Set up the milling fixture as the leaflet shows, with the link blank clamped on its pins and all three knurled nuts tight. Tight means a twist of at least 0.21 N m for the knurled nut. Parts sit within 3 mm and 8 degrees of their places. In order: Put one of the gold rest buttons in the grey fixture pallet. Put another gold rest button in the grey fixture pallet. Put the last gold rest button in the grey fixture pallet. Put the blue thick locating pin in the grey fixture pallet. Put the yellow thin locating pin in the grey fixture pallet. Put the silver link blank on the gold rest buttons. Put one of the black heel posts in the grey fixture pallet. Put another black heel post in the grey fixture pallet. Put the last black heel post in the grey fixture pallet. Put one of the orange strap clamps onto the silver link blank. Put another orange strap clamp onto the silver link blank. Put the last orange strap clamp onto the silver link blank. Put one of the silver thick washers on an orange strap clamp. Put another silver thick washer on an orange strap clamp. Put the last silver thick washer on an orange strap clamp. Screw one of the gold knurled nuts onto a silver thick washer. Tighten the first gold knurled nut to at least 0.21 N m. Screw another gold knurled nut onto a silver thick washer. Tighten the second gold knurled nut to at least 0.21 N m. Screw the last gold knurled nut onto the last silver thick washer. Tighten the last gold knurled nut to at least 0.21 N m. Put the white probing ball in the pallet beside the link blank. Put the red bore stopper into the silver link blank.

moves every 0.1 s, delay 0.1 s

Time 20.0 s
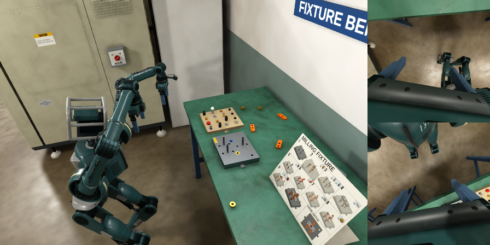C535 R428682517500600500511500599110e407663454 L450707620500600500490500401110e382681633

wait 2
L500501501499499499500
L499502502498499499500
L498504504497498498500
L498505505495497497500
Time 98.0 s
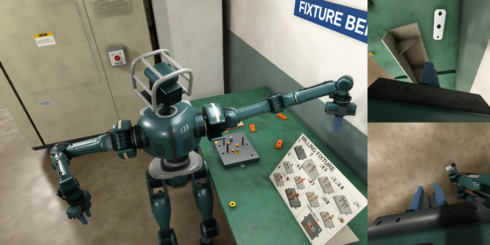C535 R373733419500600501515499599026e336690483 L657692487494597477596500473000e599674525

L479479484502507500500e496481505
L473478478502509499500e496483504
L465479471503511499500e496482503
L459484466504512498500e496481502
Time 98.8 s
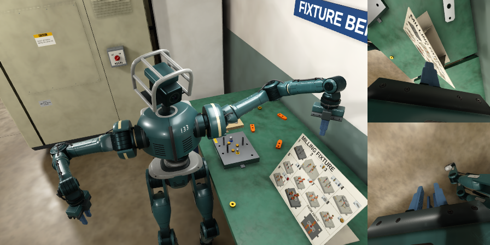C535 R373734419500600501515499599026e335690483 L629679465493599489584500445000e595657528

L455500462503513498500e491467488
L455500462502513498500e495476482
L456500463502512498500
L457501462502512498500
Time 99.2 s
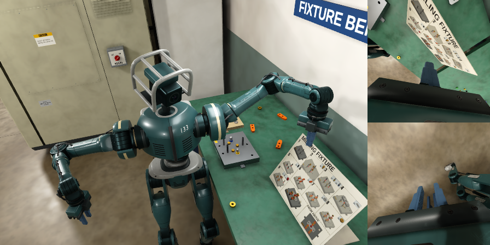C535 R373734419500600501515499599026e335690483 L609679450495600495572500431000e592644524

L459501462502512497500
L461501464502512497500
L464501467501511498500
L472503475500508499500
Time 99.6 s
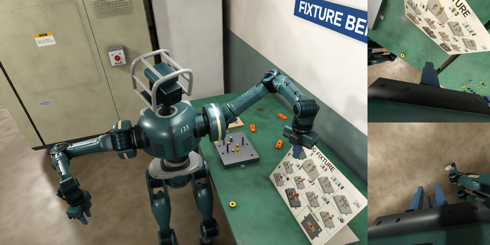C535 R373734419500600501515499599026e335690483 L592679435499600500559501419000e589635511

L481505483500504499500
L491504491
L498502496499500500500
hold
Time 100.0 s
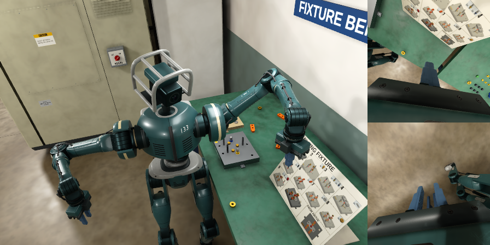C535 R373734419500600501515499599026e335690483 L585681429500600501555500416000e586630504

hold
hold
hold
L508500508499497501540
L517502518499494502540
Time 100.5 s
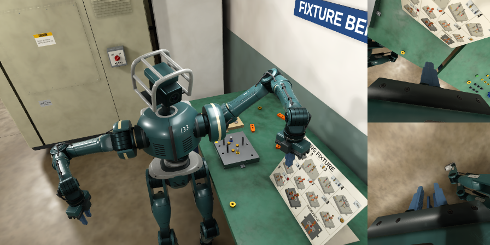C535 R373734419500600501515499599026e335690483 L585681429500600500555500416000e586630504

L526505529498490503540
L531507535497487503540
L534508538497485503540e510531538
L536509538497484503540e505528537
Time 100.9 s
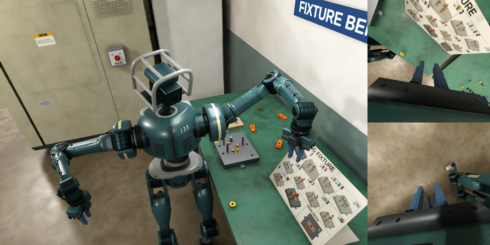C535 R373734419500600501515499599026e336690483 L595683439496600496565500424028e591639515

L535508538497484503537e498520535
L535506539497484503500e492510533
L536504539496484503500
L538504538496484503500
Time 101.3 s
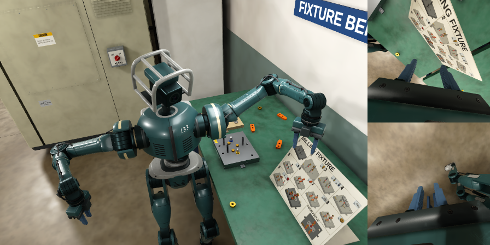C535 R373734419500600501515499599026e336690483 L609686454492599490581500441064e591648530

L539505538496484502500
L540506539496483502500
L539507539496484501500
L539509539495484501500
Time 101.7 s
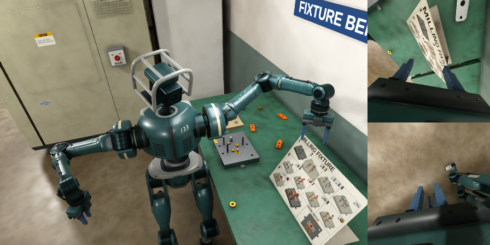C535 R373734419500600501515499599026e336690483 L626688470491598481592501461074e587649540

L538509538495484501500
L537510538495484501500
L537512538496484500500
L536514537496484500500
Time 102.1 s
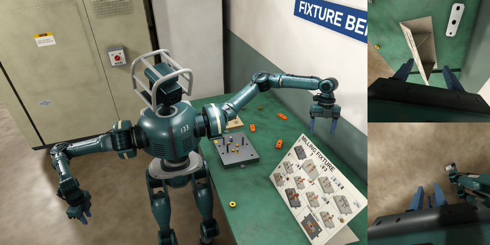C535 R373734419500600501515499599026e336690483 L642692485494596472599501483074e585651545

L535516535495484500500
L536519534495484499500
L535524533495484499500
L533529531496485499500
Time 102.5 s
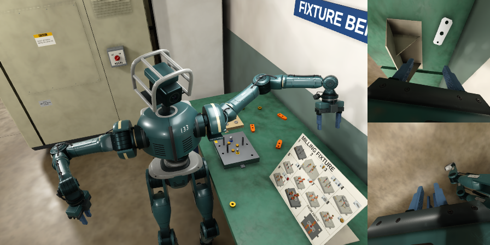C535 R373734419500600501515499599026e336690483 L657699500501593465600501506074e586656546

L527534526496485498500
L520536519496487498500
L511531511498491499500
L506523505499496499500
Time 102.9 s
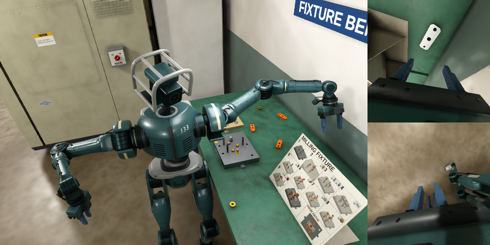C535 R373733419500600501515499599026e336690483 L669712511511591460596501527074e588664545

L502512501
hold
hold
hold
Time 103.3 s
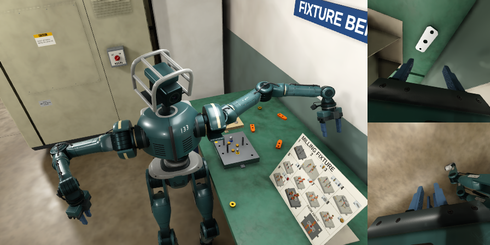C535 R373733419500600501515499599026e335690483 L670719512513590459595500530074e589666546

R500502500 L500502500
R500508500e500506500 L500508500e500506499
R500516500e500515500 L500516499e500515499
R500523500e500521500 L500524500e500521499
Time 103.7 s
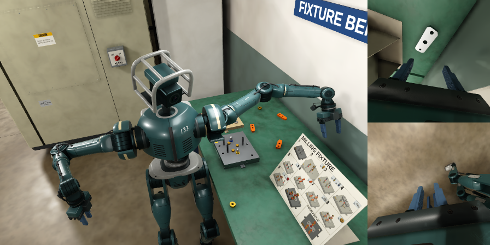C535 R373736419500600501515499599026e335690483 L670721512513590459595500530074e589667546

R500528500e500523501 L500528500e500524500
R500528500e500523501 L500528500e500525500
R500524500e500523501 L500524499e500524500
R500522500e500523500 L500522500e500523500
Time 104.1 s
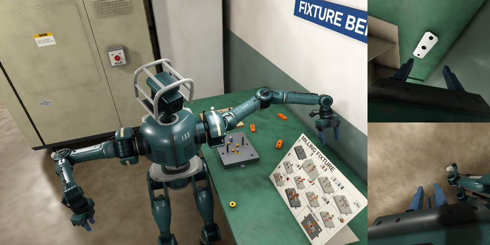C535 R373747419500600501515499599026e335700483 L670732512513590459595500530074e589677546

R500521500e500524500 L500521500e500523500
R500517500e500524499 L500517500e500521500
R500510500e500516499 L500509500e500513500
R500503500
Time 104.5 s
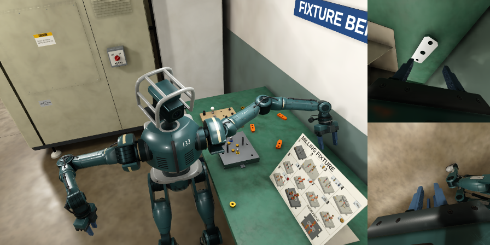C535 R373755419500600501515499599026e335710483 L670740512513590459595500530074e589686546

hold
hold
hold
L499510491502504501500
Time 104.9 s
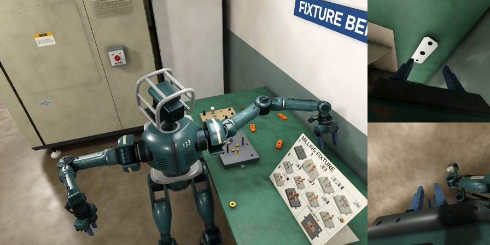C535 R373755419500600501515499599026e335711483 L670740512513590459595500530074e589687546

L499520483505510502500
L499527478507514502500
L499528478508516502500
L498527478508516501500
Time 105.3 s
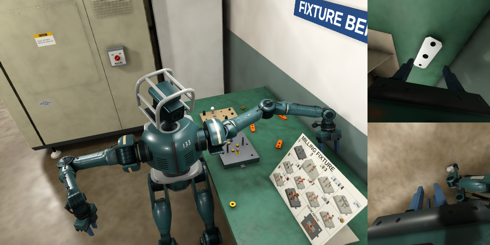C535 R373755419500600501515499599026e335711483 L670748505505593464599501516074e592690540

L498528478508516501500
L500525483506512500500
L501521487504507500500
L501511494
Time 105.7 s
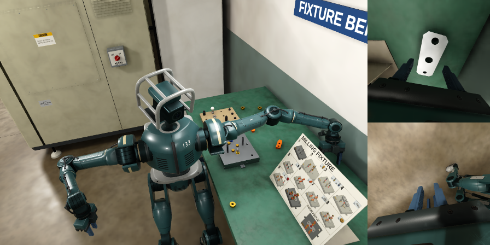C535 R373755419500600501515499599026e335711483 L669759498498596473600501496074e597694530

L500504498
hold
hold
L500508500
L499515500
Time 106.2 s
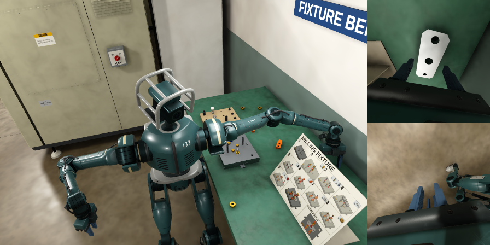C535 R373755419500600501515499599026e335711483 L669761496498597474600501495074e598695528

L499514500
L500509500
L500507500
L500507500
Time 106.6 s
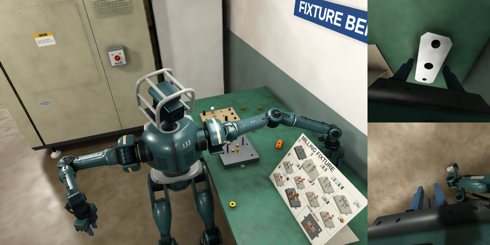C535 R373755419500600501515499599026e335711483 L669766496498597474600501495074e599696527

L500505500
hold
hold
L500500500500500500460
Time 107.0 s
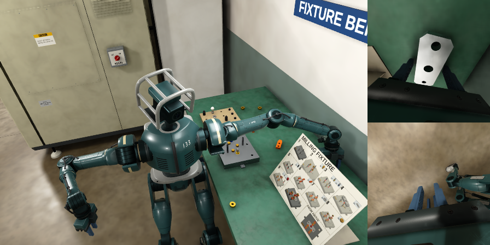C535 R373755419500600501515499599026e335711483 L669768496498597474600501495074e599696526

L500500500500500500460
L500500500500500500460
L500500500500500500460
L500500500500500500490
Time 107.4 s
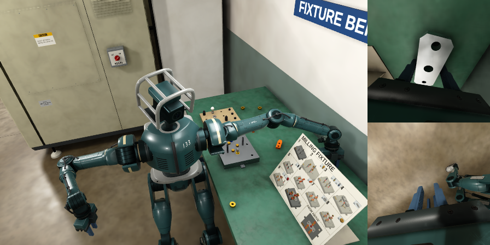C535 R373755419500600501515499599026e335711483 L669768496498597474600501495058e599696526

L500500500500500500490
L500500500500500500490
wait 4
L500494500
L500488501
L500481501
L500477501
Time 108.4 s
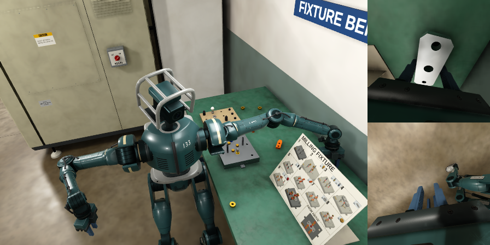C535 R373755419500600501515499599026e335711483 L669766496498597474600501495058e599696527

L500480501
L500485500
L500492499
hold
